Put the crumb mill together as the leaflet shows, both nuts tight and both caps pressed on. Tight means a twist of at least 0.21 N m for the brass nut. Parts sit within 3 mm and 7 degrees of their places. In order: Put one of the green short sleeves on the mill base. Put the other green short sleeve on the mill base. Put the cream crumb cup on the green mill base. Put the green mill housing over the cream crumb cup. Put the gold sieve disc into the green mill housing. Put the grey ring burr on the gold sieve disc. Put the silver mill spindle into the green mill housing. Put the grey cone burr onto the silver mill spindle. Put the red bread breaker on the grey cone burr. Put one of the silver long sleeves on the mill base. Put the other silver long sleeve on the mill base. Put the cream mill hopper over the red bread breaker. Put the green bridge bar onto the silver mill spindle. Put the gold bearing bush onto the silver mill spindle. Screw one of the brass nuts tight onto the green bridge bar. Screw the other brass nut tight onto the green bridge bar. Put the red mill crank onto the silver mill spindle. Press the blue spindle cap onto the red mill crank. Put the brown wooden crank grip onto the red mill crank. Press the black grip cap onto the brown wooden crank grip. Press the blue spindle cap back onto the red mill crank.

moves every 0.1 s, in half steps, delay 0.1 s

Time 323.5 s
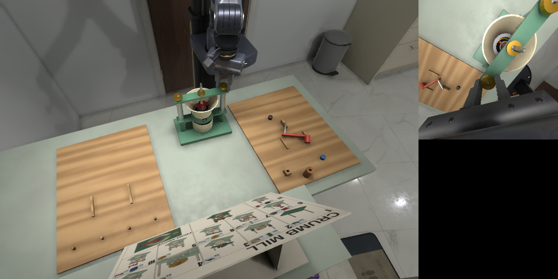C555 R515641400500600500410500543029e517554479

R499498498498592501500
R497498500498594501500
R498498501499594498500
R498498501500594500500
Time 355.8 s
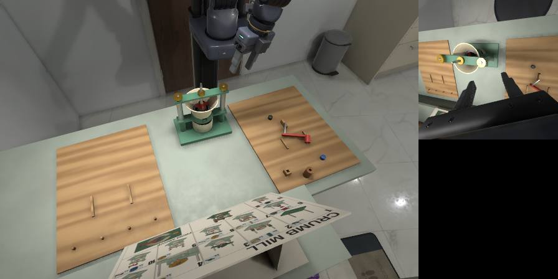C555 R527621398471596494576526559061e526533477

R530510495500472518504
R530514492500472518500
R532516494499472517504
R532518494500470516500
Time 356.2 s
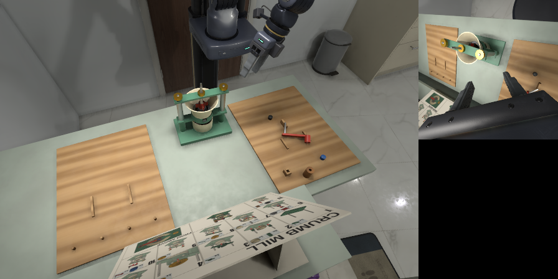C555 R534624396460590486557537573069e532534476

R532516491500470516504
R532514491500470516500
R533514492499470517504
R533516495499472517500
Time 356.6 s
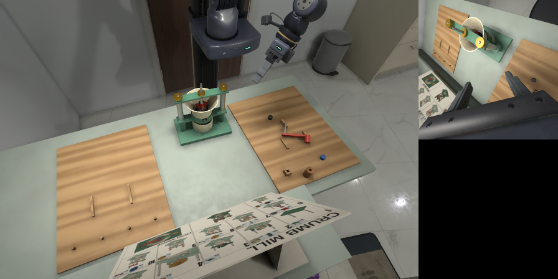C555 R542627394453585476534542584077e537536475

R534516494499472517504
R533518492500470516500
R533520492500470516503
R533524495500470513500
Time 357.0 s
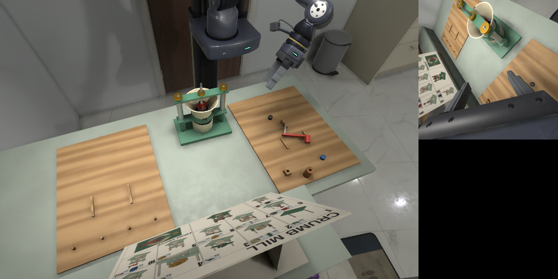C555 R550632392449578465508545589084e543539474

R533526495500470513504
R533524495502468514500
R533526495502468514504
R532528494500468513500
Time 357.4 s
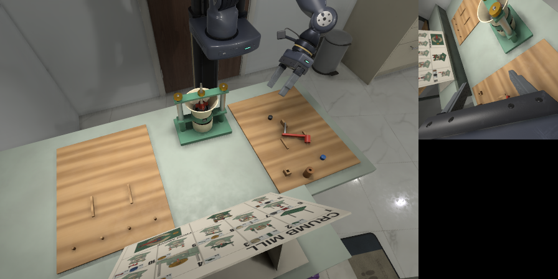C555 R559638391450572452479543588092e550542472

R532526494500470513503
R532526494502470514500
R533526495502470514504
R534526497500470513500
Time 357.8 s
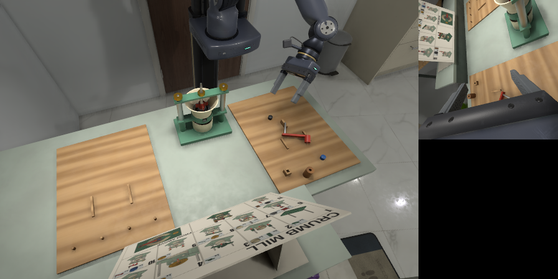C555 R566645389455568442455539580099e555546471

R533526498500468513500
R528526499502468511500
R527524501503468513504
R524524500503470513500
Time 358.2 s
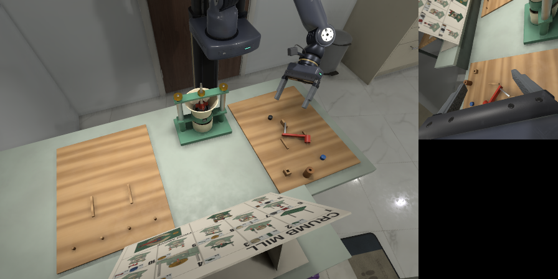C555 R572650389463565434436533569103e558548470

R524524500502470511500
R524524500503468513500
R524524503505468512503
R524522503504468510500
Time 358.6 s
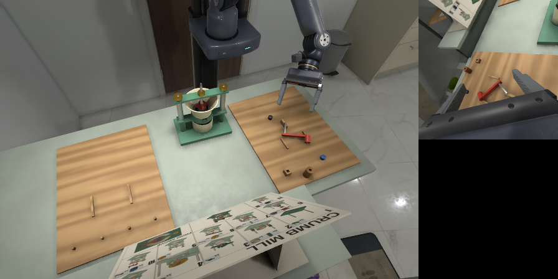C555 R579656389474564427416523550106e561551469

R524522500502468511500
R524524500503470513500
R523524502503470513503
R520526499502472511500
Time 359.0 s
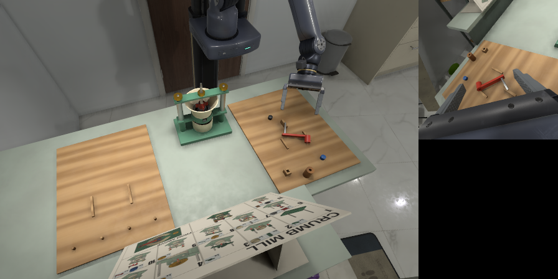C555 R584661389484563424406514531109e562553468

R516528497501478507500
R509532492501486504500
R501534489
R498538486500498500500
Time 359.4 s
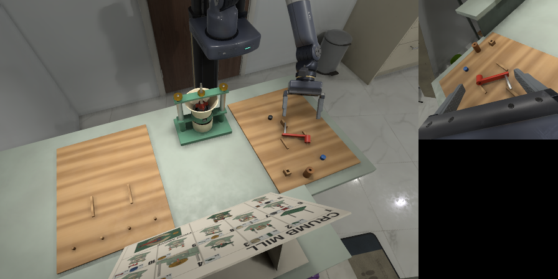C555 R587668387492563423402508518109e564557465

R498538486
R498536486
R497530487
R495520491
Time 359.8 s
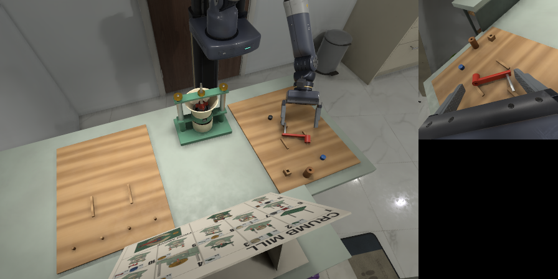C555 R587677383492563423402508517109e567565459

R498508494
hold
hold
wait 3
R496498501
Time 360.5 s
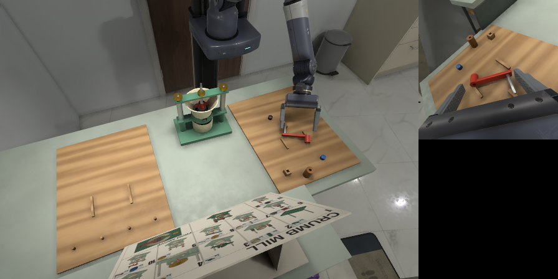C555 R587679383492563423402508517109e567566458

hold
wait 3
R497500500
R497506497
R498510494
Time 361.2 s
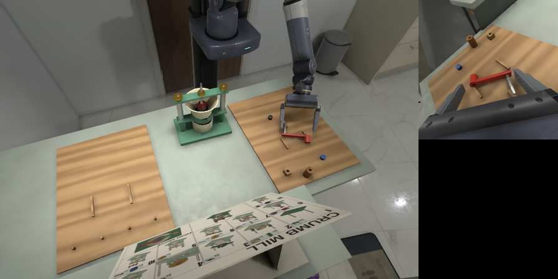C555 R587679382492563423402508517109e567567457

R496510490
R495510488500498500500
R495510488
R496508490500500500500
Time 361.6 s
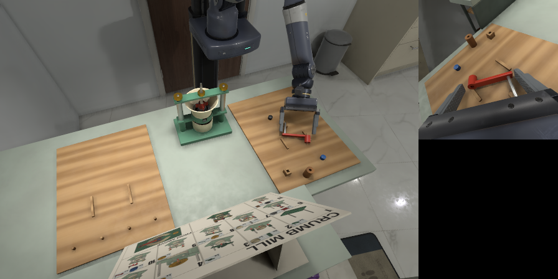C555 R587682380493563423402508516109e567569455

R496508490
R498506491
R498504494
hold
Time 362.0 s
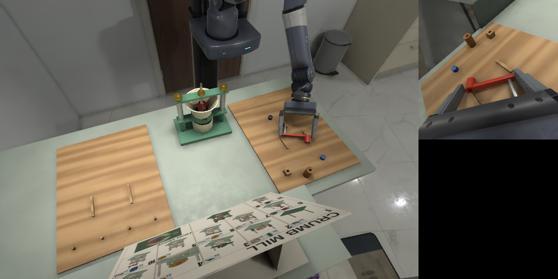C555 R586683378492563423402508517109e567571454

hold
hold
R498498501500500500481
hold
hold
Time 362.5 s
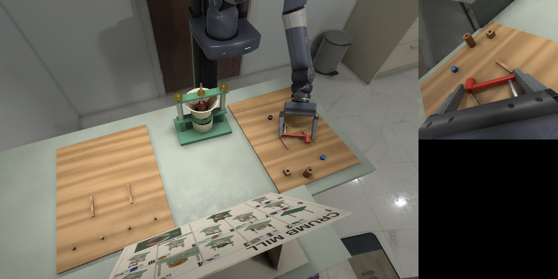C555 R586684377492564423402508517105e567572454

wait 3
R498496501
R498490501
R497480503
R497470503
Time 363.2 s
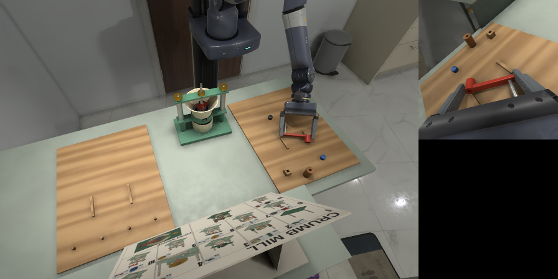C555 R586683377492564423402508517105e566571454

R497462503
R494458502
R489458502506498500500
R481460503513496502500
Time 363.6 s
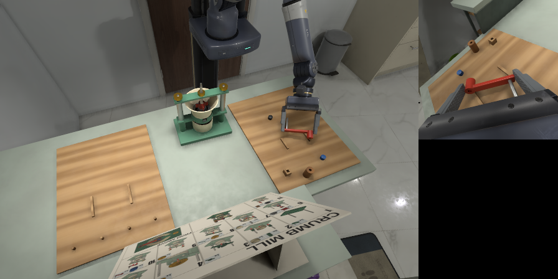C555 R586676378492564423402508517105e564565457

R476460503515494503500
R473460502517494501500
R473460505518494503500
R471460506518494503500
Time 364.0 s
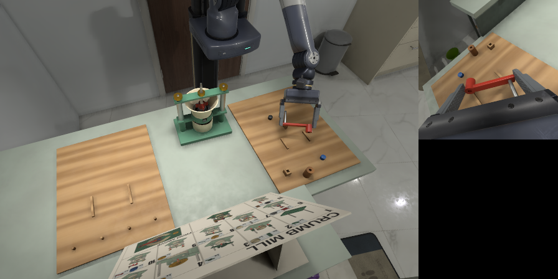C555 R581667378494572430401505513105e557556460

R471460506518494503500
R471460506518494503500
R474458507518494503500
R471456506520492501500
